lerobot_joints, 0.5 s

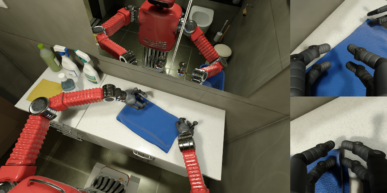R joints 49 58 -28 111 -134 74 -35, 648 -384 36, 73 0 -68, -25 -93 -27, 10, tips 18 -14 146, 18 13 146, -18 13 146, -18 -13 146. L joints 100 20 -82 83 -93 47 -85, 664 -106 127, 39 -69 -61, -87 -50 0, 29, tips 18 22 147, 18 -22 146, -18 -22 146, -18 22 146. Torso joints 313. Camera 257 -206 922, 48 11 -87, 32 -95 5
{"right_j1.pos": 49.5, "right_j2.pos": 58.1, "right_j3.pos": -28.3, "right_j4.pos": 110.5, "right_j5.pos": -134.1, "right_j6.pos": 73.9, "right_j7.pos": -34.6, "right_grip.pos": 8, "right_thumb_x.pos": 18.5, "right_thumb_y.pos": -13.7, "right_thumb_z.pos": 146.1, "right_index_x.pos": 18.4, "right_index_y.pos": 12.8, "right_index_z.pos": 145.5, "right_middle_x.pos": -18.4, "right_middle_y.pos": 12.9, "right_middle_z.pos": 145.7, "right_ring_x.pos": -18.4, "right_ring_y.pos": -13.5, "right_ring_z.pos": 146.0, "left_j1.pos": 100.1, "left_j2.pos": 19.6, "left_j3.pos": -82.1, "left_j4.pos": 83.4, "left_j5.pos": -93.4, "left_j6.pos": 46.5, "left_j7.pos": -84.8, "left_grip.pos": 23, "left_thumb_x.pos": 18.5, "left_thumb_y.pos": 22.5, "left_thumb_z.pos": 146.7, "left_index_x.pos": 18.4, "left_index_y.pos": -22.4, "left_index_z.pos": 146.4, "left_middle_x.pos": -18.4, "left_middle_y.pos": -22.3, "left_middle_z.pos": 146.3, "left_ring_x.pos": -18.4, "left_ring_y.pos": 22.3, "left_ring_z.pos": 146.2, "t1.pos": 313.3}

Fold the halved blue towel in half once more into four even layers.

{"right_j1.pos": 53.0, "right_j2.pos": 56.3, "right_j3.pos": -31.5, "right_j4.pos": 110.5, "right_j5.pos": -137.4, "right_j6.pos": 78.8, "right_j7.pos": -36.0, "right_grip.pos": 7, "right_thumb_x.pos": 18.5, "right_thumb_y.pos": -13.2, "right_thumb_z.pos": 146.5, "right_index_x.pos": 18.4, "right_index_y.pos": 12.8, "right_index_z.pos": 146.9, "right_middle_x.pos": -18.4, "right_middle_y.pos": 12.9, "right_middle_z.pos": 146.9, "right_ring_x.pos": -18.4, "right_ring_y.pos": -13.4, "right_ring_z.pos": 147.1, "left_j1.pos": 100.1, "left_j2.pos": 19.6, "left_j3.pos": -82.1, "left_j4.pos": 83.4, "left_j5.pos": -93.3, "left_j6.pos": 46.5, "left_j7.pos": -84.9, "left_grip.pos": 23, "left_thumb_x.pos": 18.5, "left_thumb_y.pos": 22.7, "left_thumb_z.pos": 146.8, "left_index_x.pos": 18.4, "left_index_y.pos": -22.7, "left_index_z.pos": 146.5, "left_middle_x.pos": -18.4, "left_middle_y.pos": -22.7, "left_middle_z.pos": 146.4, "left_ring_x.pos": -18.4, "left_ring_y.pos": 22.7, "left_ring_z.pos": 146.2, "t1.pos": 313.3}
